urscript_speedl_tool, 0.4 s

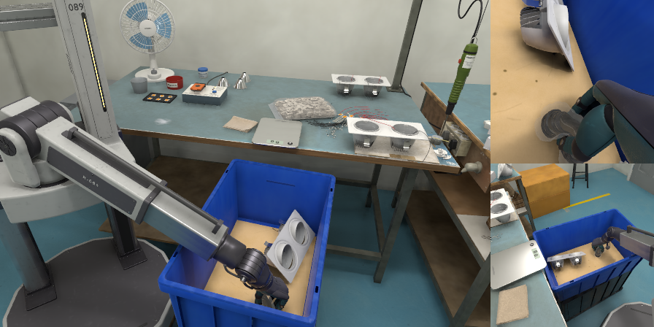R 77 937 660, -18 98 -10, 89 21 41, 21, tips 16 22 123, 21 57 121, 4 60 123, -13 54 120, -28 54 107. Camera 1387, 0 54 84, 100 -1 0

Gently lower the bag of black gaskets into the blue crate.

speedl(in_tool([-0.001, 0.001, 0.002, 0.00, 0.00, 0.00]), a=5)
rq_move(106)
set_thumb([-0.001, -0.042, 0.002])
set_index([0.000, 0.072, 0.006])
set_middle([0.000, 0.058, 0.001])
set_ring([-0.001, 0.076, 0.003])
set_little([-0.004, 0.073, -0.003])
